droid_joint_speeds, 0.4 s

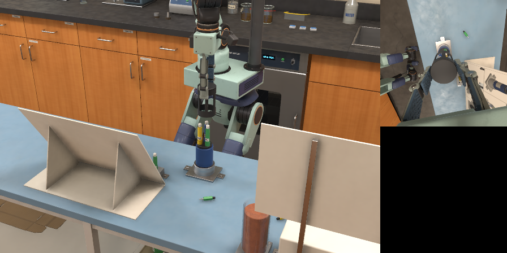R joints -6 32 43 72 -22 83 -64, 491 290 1113, 0 0 -100, 94 34 0, 56. Torso joints 337. Camera 1574 1042 1691, -70 -53 -48, -60 80 -1

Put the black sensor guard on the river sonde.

[0.05, 0.00, -0.02, 0.15, 0.00, -0.15, -0.01, 0.66, 0.000]
